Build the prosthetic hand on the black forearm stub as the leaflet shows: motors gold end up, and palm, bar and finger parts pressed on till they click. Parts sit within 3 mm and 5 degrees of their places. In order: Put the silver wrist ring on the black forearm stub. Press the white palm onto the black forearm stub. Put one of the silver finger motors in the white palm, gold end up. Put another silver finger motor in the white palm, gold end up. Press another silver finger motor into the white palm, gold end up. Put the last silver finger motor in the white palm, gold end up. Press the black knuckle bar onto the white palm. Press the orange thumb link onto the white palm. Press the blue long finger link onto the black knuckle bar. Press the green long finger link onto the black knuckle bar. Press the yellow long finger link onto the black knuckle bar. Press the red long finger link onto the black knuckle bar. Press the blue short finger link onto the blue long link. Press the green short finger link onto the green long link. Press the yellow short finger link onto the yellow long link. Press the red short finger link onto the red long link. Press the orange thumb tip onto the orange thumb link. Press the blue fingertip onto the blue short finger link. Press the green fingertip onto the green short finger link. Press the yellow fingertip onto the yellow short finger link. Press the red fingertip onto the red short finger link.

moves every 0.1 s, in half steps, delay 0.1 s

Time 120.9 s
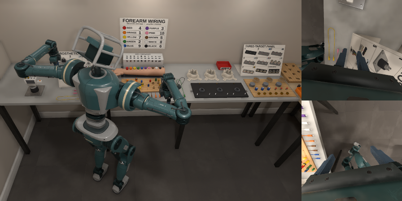C545 R543780531500600501530500405110e561731459 L335782614500600500493500600031e310731542

L592498525
L593498523
L593498523
L592498522
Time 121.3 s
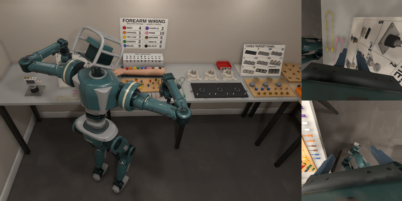C545 R543780531500600501530500405110e561732459 L355781619500600500493500600031e311731556

L593498520
L596498515
L596498509
L596500506
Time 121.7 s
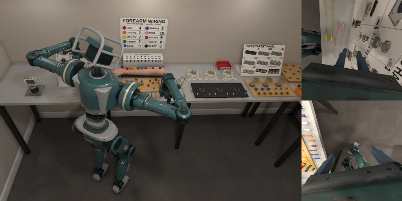C545 R543780531500600501530500405110e561732459 L375781623500600500493500600031e316731573

L596502503e545496579
L596506501
Re500498500 L596508498e557496575
L598508496
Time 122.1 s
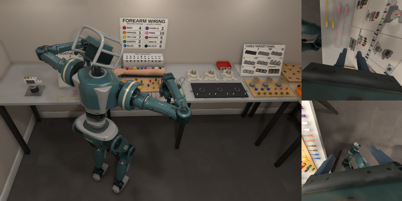C545 R543780531500600500530500405110e561730459 L396782623500600500493500600031e326731590

L599504495
L598506491
L596506489
L598506491e583496556
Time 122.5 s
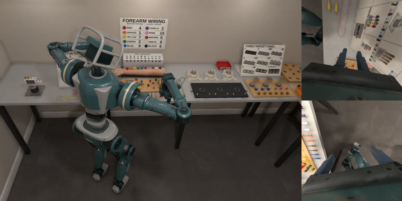C545 R543780531500600500530500405110e561731459 L416783622500600500493500600031e341731605

L598506491
L596506492
L593508495
L593512498
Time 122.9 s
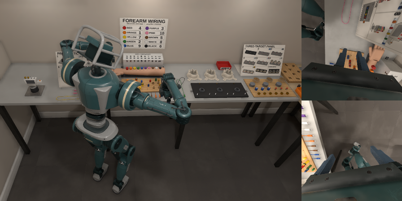C545 R543780531500600501530500405110e561730459 L437785620500600500493500600031e360731616

L592518499
L593524501500502500500
L595528499
L595532499
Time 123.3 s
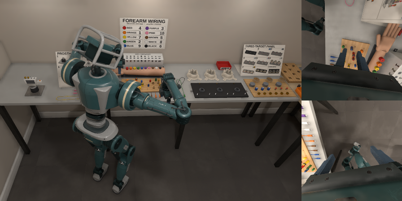C545 R543780531500600500530500405110e561730459 L457789619500600500494500600031e380733621

L591534501501502499500
L582534503
L571530506
L554526506500502497500
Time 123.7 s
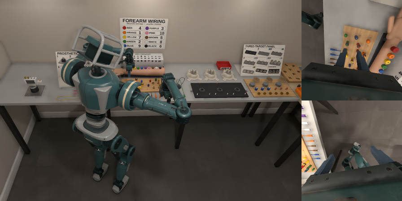C545 R543780531500600501530500405110e561730459 L476796620500600500494500600031e399737620

L538520504
L520510503
L507504501
L500500500500500500500
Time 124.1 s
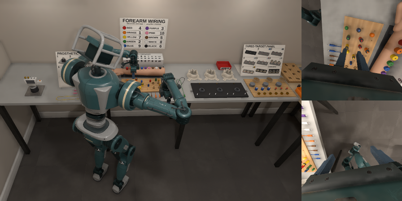C545 R543780531500600501530500405110e561730459 L483799620500600500495500600031e408739618

hold
hold
B502497500
B505492500
B509486500
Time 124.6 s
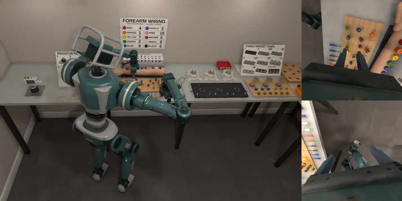C545 R544780531500600501530500405110e561730459 L484799620501600500495500600031e408739618

B512481500
B515476499
B517471499
B519468499
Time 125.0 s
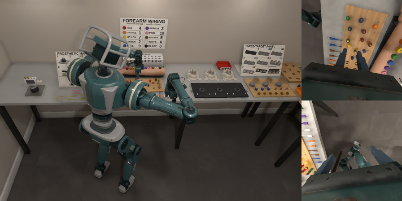C545 R554780532500600501530500405110e570730459 L494799621501600500495500600031e417739619

B521466500
B522464500
B522463500
B522464499
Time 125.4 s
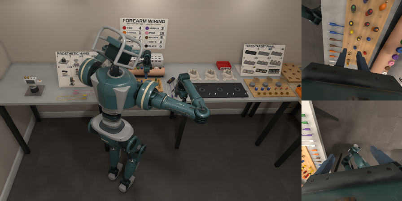C545 R572780533500600500530500405110e587730460 L512799622500600500495500600031e434739620

L500500500 B521465499
B520467499
B518470500
B516474500
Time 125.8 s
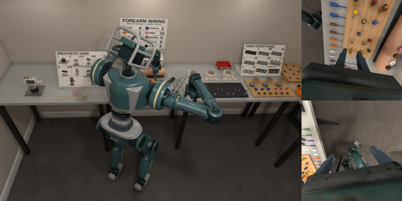C545 R589780534500600501530500405110e604730461 L529799623500600500496500600031e452739621

B513478500
B511483499
B507489499
B504494500
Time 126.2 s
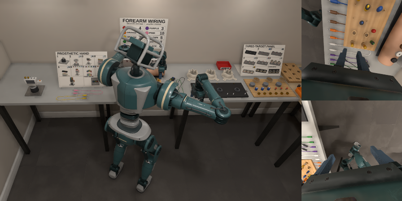C545 R599780535500600501530501405110e616730462 L540799624500600500496500600031e464739622

hold
hold
hold
hold
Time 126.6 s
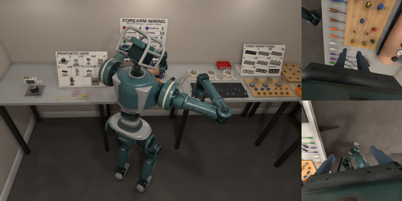C545 R600780535500600501530500405110e617730462 L541799624500600500496500600031e466739622

hold
L500506500
L500512500
L499520501
L499524501
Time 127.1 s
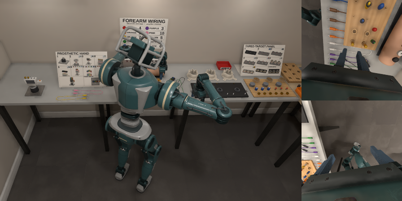C545 R600780535500600501530500405110e617730462 L541801624500600500496500600031e466740622

L499530501
L499532501
L499534501
L500534503
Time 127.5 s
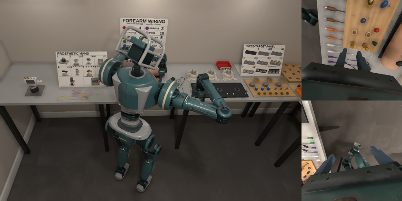C545 R600780535500600501530500405110e617730462 L540807624500600499496501600031e466743622

L501532501
L500528500
L499522499
L500514500
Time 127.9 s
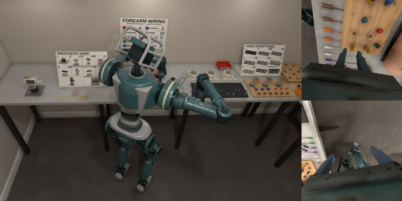C545 R600780535500600501530500405110e617730462 L540814625500600500496501600031e466746621

L500508500500498500500
hold
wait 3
L500500500500500500503
L500502500
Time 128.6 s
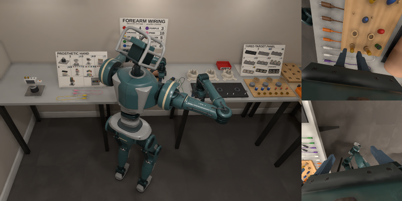C545 R600780535500600501530500405110e617730462 L540815625500600500495500600031e466747621

L501506501500500500496
L501510501
L500510500
L500510500
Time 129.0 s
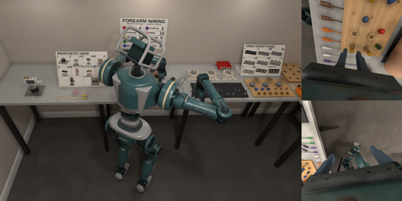C545 R600780535500600501530500405110e617730462 L540817625500600499495501600028e467748620

L501512501
L500512500
L500512500
L500510500
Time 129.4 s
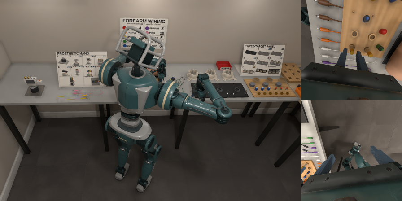C545 R600780535500600501530500405110e617730462 L541819625500600499495501600028e467749620

L500510500
L500510500
L500510500
L500508500
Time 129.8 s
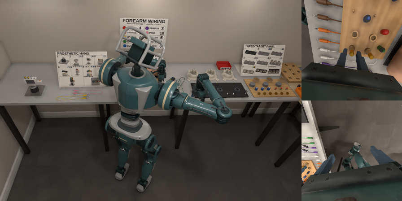C545 R600780535500600501530500405110e617730462 L540821625500600499495501600028e467750620

hold
hold
L501500501
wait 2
L500500500500500500472
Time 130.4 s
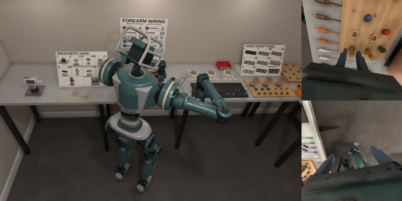C545 R600780535500600501530500405110e617730462 L541822625500600500495501600028e468750619

hold
hold
hold
hold
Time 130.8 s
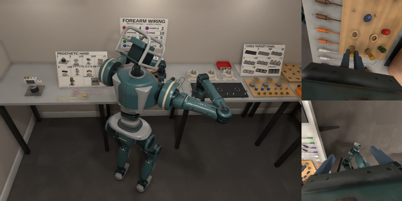C545 R600780535500600501530500405110e617730462 L541822625500600500495501600013e468750619

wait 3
L499496499
L497492500
L499486501
L500484500
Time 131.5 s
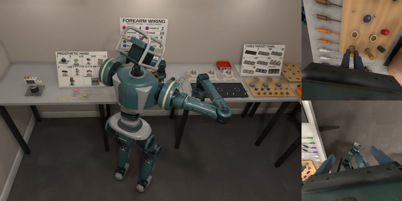C545 R600780535500600501530500405110e617730462 L540821625500600500495501600013e467750620

L500482500
L501482499
L501486499
L501488499
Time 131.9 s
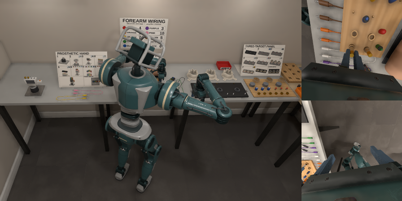C545 R600780535500600501530500405110e617730462 L540818625500600500495500600013e467748620

L500478500
L499464501
L492448500
L480438500
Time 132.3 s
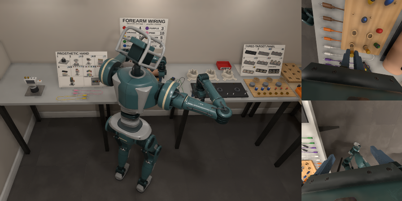C545 R600780535500600501530500405110e617730462 L540812625500600500495500600013e466746621

L456440498
L432452497
L417464495
L410470497
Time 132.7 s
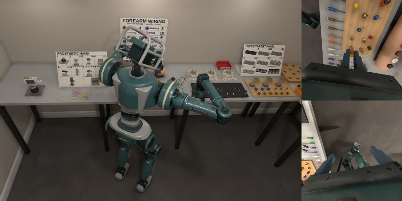C545 R600780535500600501530500405110e617730462 L529800624501600500495500600013e456740624

L407472497
L407474497
L407476497
L408478495
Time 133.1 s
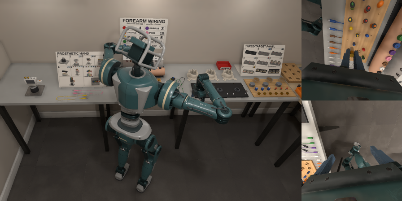C545 R600780535500600501530500405110e617730462 L510794624501600500495500600013e437737625

L410478494
L410478494
L408478495
L407480497
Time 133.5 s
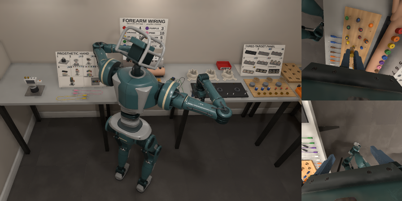C545 R600780535500600501530500405110e617730462 L490789623501600500495500600013e417734620

L405482498
L405482498
L408484498
L407486499
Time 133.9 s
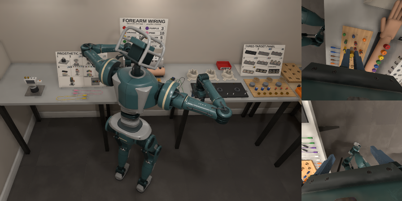C545 R600780535500600501530500405110e617730462 L470785622501600500495500600013e398732609

L407490499
L409490499
L409490499
L407490499
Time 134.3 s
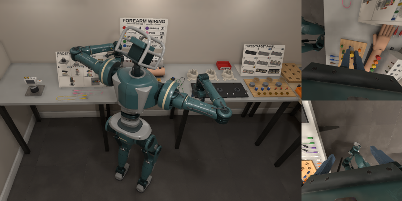C545 R600780535500600501530500405110e617730462 L450783622501600500495500600013e383731594

L405490498
L407490499e464500421
L407490502
L407490502
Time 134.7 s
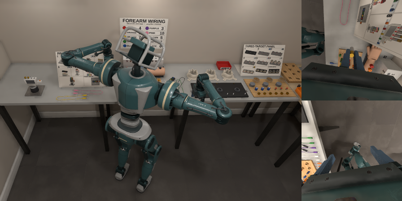C545 R600780535500600501530500405110e617731462 L430781622501600500495500600013e373730576

L407490502e481502435
L407492502
L407492502
L405492498e492502449
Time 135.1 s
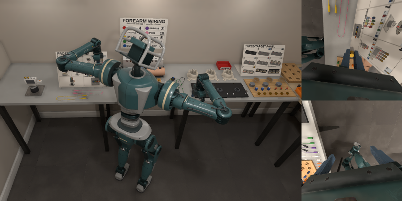C545 R600780535500600501530500405110e617731462 L410779623501600500495501600013e369730562

L405490495
L407492494
L407492491e497502463
L407494485
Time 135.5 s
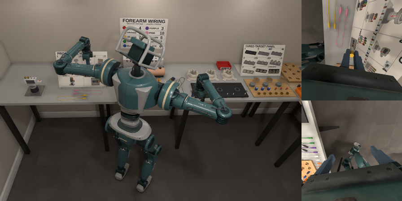C545 R600780535500600501530500405110e617731462 L390777622501600499495501600013e368730552

L407496480
L407500474
L408500473e502504467
L410502471
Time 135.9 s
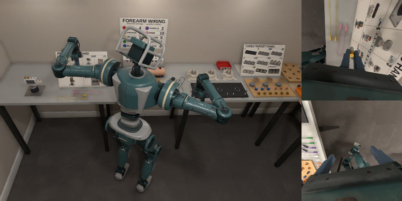C545 R600780535500600501530500405110e617731462 L370776617501600499495501600013e368730544

L413500468501498501500
L413500465
L413500465e500502486
L414502467
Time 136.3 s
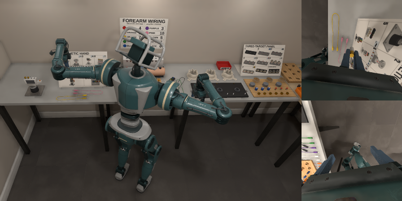C545 R600780535500600501530500405110e617731462 L351776610500600500494500600013e368730538

L422502470499498501500
L431502470499498501500
L445500476
L459502484
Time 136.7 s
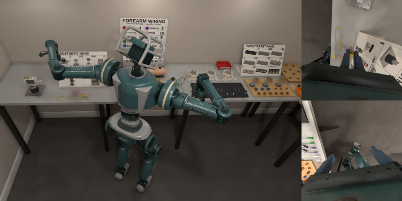C545 R600780535500600501530500405110e617730462 L335777604501600500493500600013e368729538

L477502491
L493500499
hold
hold
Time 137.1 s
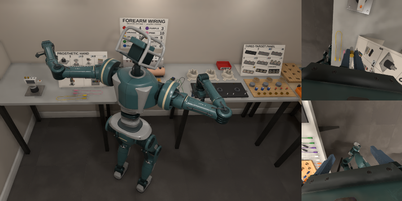C545 R600780535500600501530500405110e617730462 L330777603500600500493500600013e368729538

hold
B498503500
B495509500
B491515500
B488521500
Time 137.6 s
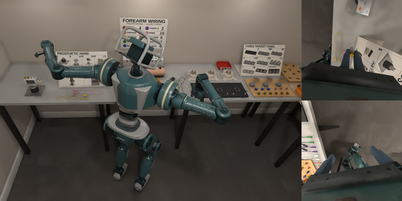C545 R598780535500600501530501405110e616730462 L328777603500600500493500600013e367729538

B484526500
B482530501
B480533501
B480534500
